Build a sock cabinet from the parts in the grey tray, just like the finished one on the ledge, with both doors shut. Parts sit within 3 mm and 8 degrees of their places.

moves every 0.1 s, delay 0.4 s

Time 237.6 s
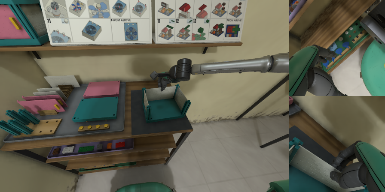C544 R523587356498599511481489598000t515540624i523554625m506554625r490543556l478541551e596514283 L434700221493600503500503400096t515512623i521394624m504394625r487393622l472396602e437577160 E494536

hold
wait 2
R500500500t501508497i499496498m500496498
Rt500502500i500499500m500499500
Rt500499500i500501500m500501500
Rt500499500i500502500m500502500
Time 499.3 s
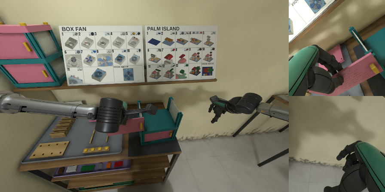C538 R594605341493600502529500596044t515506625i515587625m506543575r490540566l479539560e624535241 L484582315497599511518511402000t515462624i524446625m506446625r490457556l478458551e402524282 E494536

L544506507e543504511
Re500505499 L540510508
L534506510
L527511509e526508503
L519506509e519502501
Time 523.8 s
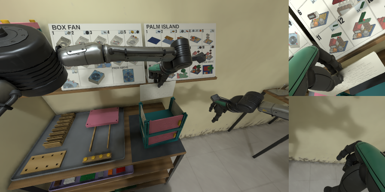C538 R594605342493600502529500596044t515506625i515587625m506543575r490540566l479539560e624536241 L516562353494599515530516406000t515459624i523446625m506444625r490457556l478458551e445515291 E494536

L500498500
hold
hold
L500502501
L499504502499500500500e500507502
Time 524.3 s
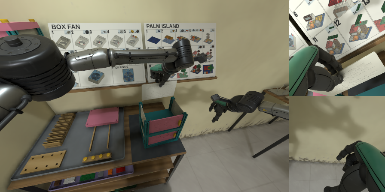C538 R594605341493600502529500596044t515506625i515587625m506543575r490540566l479539560e624536241 L517561354494599516530517406000t515459624i523446625m506444625r490457556l478458551e447516291 E494536

L499505503e500509502
L499504504499500500500e500510502
L499506503e500511502
Le500504501
hold
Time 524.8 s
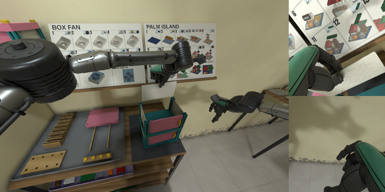C538 R594605341493600502529500596044t515506625i515587625m506543575r490540566l479539560e624535241 L517563355494599515530516406000t515459624i523446625m506444625r490457556l478458551e447518292 E494536

hold
hold
hold
hold
L500500500499501499500
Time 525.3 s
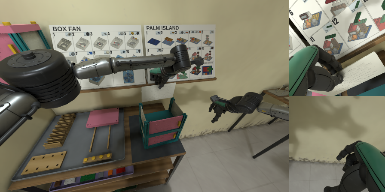C538 R594606342493600502529500596044t515506625i515587625m506543575r490540566l479539560e623536241 L516565355494599514530516406000t515459624i523446625m506444625r490457556l478458551e447522293 E494536

L499502500
L499504500
L499504500
L500504499
L500504499
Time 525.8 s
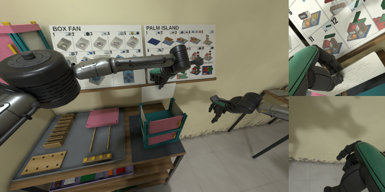C538 R594606342493600502529500596044t515506625i515587625m506543575r490540566l479539560e623536241 L516565355495599514529514405000t515459624i523446625m506444625r490457556l478458551e446522293 E494536

L500505500i499506497m500505497
L500504500
L500504500
L500504499
L500504499
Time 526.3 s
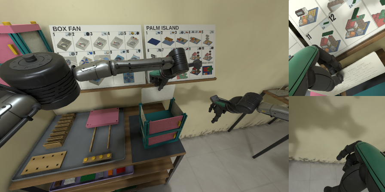C538 R594606342493600502529500596044t515506625i515587625m506543575r490540566l479539560e623536241 L516568356495599514529514405000t515459624i523446625m506445624r490457556l478458551e446523293 E494536

L500504500
L500505500
L500505500m500503499
L500504499
hold
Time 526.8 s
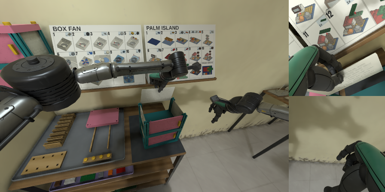C538 R594606342493600502529500596044t515506625i515587625m506543575r490540566l479539560e623536241 L516570355495599514529515405000t515459624i524446625m506445624r490457556l478458551e446524293 E494536

L499500500
hold
hold
hold
L500499500
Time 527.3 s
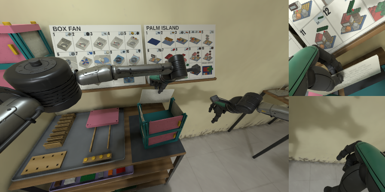C538 R594606342493600502529500596044t515506625i515587625m506543575r490540566l479539560e623536241 L516572355495599514529515405000t515459624i524446625m506445624r490457556l478458551e446525293 E494536

L500498500
L500496500
L501495500
L501494500
L501494499
L500494500
L500492500
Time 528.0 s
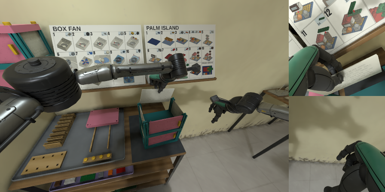C538 R594606342493600502529500596044t515506625i515587625m506543575r490540566l479539560e624536241 L517570355495599514529514405000t515459624i524446625m506444624r490457556l478458551e446525293 E494536

L500490500
L500489500
L500491500
L500493500
hold
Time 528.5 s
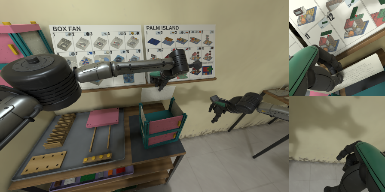C538 R594606342493600502529500596044t515506625i515587625m506543575r490540566l479539560e624536241 L517567355495599514529514405000t515459624i524446625m506444624r490457556l478458551e446523293 E494536

hold
hold
hold
hold
L499500499
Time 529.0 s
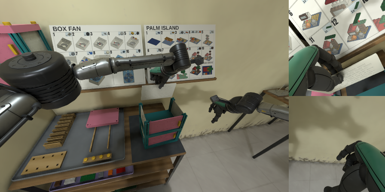C538 R594606342493600502529500596044t515506625i515587625m506543575r490540566l479539560e624536241 L517564356495599514529515405000t515459624i524446625m506444624r490457556l478458551e447522293 E494536

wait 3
L500500500499500499500
L500500500498499498500
L499501500497499497500
L498501501497499497500
L498501501497499497500
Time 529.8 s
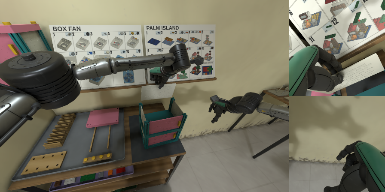C538 R594606342493600502529500596044t515506625i515587625m506543575r490540566l479539560e623536241 L517565355495599513529514405000t515459624i524446625m506444624r490457556l478458551e446522293 E494536

L499501501497499497500
L500500500498500498500
L500500500499500499500
hold
hold
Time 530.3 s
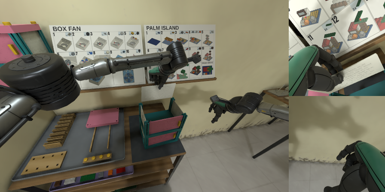C538 R594606342493600502529500596044t515506625i515587625m506543575r490540566l479539560e624536241 L516565356500600508531508405000t515459624i524446625m506444624r490457556l478458551e445524293 E494536

hold
Le499497500
L499500498
L499501498
L500502499
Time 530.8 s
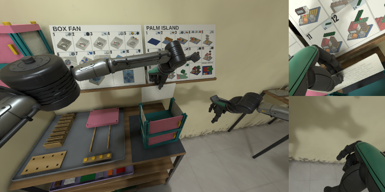C538 R594606342493600502529500596044t515506625i515587625m506543575r490540566l479539560e623536241 L516566356501600507532506405000t515459624i524446625m506444624r490457556l478458551e445524293 E494536

L500504500
L500505500
L500504500
hold
Lt503489496i498505498m500504498
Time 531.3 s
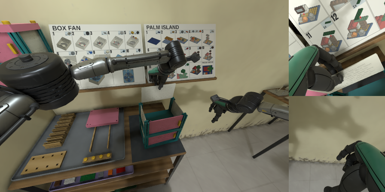C538 R594605342493600502529500596044t515506625i515587625m506543575r490540566l479539560e624536241 L516566355501600507532506405000t515459624i524446625m506444624r490457556l478458551e445523293 E494536

hold
hold
hold
L499500499500501500500
L499501499
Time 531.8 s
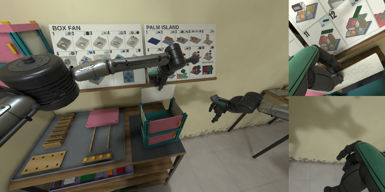C538 R594606342493600502529500596044t515506625i515587625m506543575r490540566l479539560e624536241 L516567355501600507532506405000t515459624i523446625m506444624r490457556l478458551e445524293 E494536

L499502500
L500502500
L500499500
hold
hold
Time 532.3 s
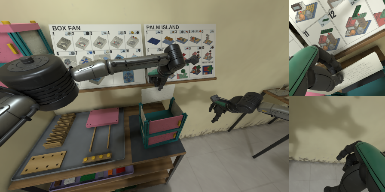C538 R594606342493600502529500596044t515506625i515587625m506543575r490540566l479539560e624536241 L516568355501600507531506405000t515459624i523445625m506444624r490457556l478458551e444524293 E494536

hold
hold
hold
L499500500500502501500
L499500501500503501500
hold
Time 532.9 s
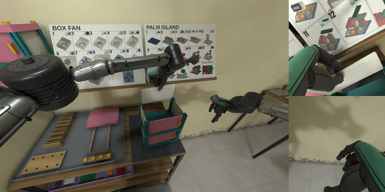C538 R594606342493600502529500596044t515506625i515587625m506543575r490540566l479539560e624536241 L516568355501600507531506405000t515459624i523445625m506444624r490457556l478458551e444524293 E494536

L500500500499501500500t501489496
hold
L500499500
L500499500
hold
hold
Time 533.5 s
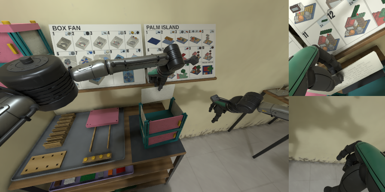C538 R594606342493600502529500596044t515506625i515587625m506543575r490540566l479539560e624536241 L516568355501600506528506404000t515459624i523445625m506444624r490457556l478458551e444524293 E494536

L500500499501501500500
hold
L500501499
L500503500i500505498
L500504500
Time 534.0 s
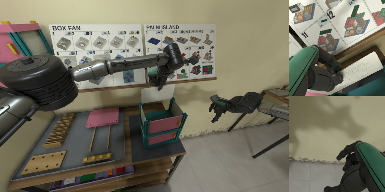C538 R594606342493600502529500596044t515506625i515587625m506543575r490540566l479539560e624536241 L516568355501600507527506404000t515459624i523445625m506444624r490457556l478458551e444524293 E494536

L500504500
hold
hold
hold
hold
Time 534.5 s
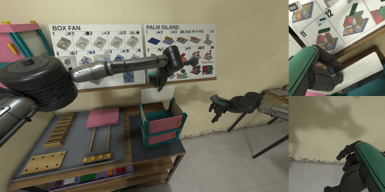C538 R594606342493600502529500596044t515506625i515587625m506543575r490540566l479539560e624536241 L516569355501600507527506404000t515459624i524445625m507444624r490457556l478458551e443525293 E494536

hold
L500501500
L500503500
L500505500499500500500
L499504500
L499504500
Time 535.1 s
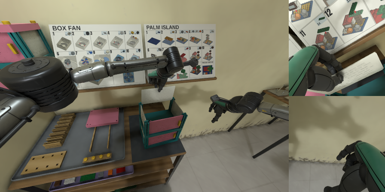C538 R594606342493600502529500596044t515506625i515587625m506543575r490540566l479539560e624536241 L516570355501600507527506404000t515459624i524445625m507444624r490457556l478458551e443525293 E494536

L499504500
L500505500
L500505500
L500505500
L500505500
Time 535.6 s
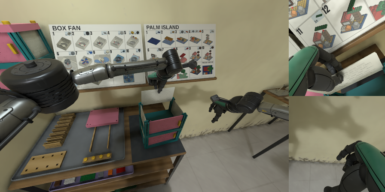C538 R594606342493600502529500596044t515506625i515587625m506543575r490540566l479539560e624536241 L516572355501600506527506404000t515459624i524445625m507444624r490457556l478458551e443526293 E494536

L500505500
L500505500
L499505500
L499506499
L499506499
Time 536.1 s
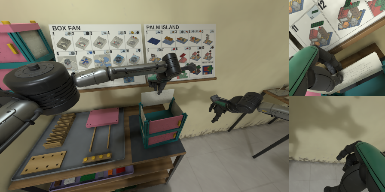C538 R594606342493600502529500596044t515506625i515587625m506543575r490540566l479539560e624536241 L516575355501600506527505404000t515459624i524445625m507444624r490457556l478458551e444528294 E494536

L500505500
L500505500
L501505499
L500505499
L500505500
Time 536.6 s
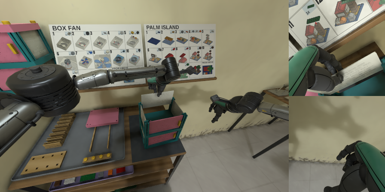C538 R594606342493600502529500596044t515506625i515587625m506543575r490540566l479539560e624536241 L516578355501600506527506404000t515459624i524445625m507444624r490457556l478458551e443529294 E494536

L499505500
L500505500
hold
hold
hold
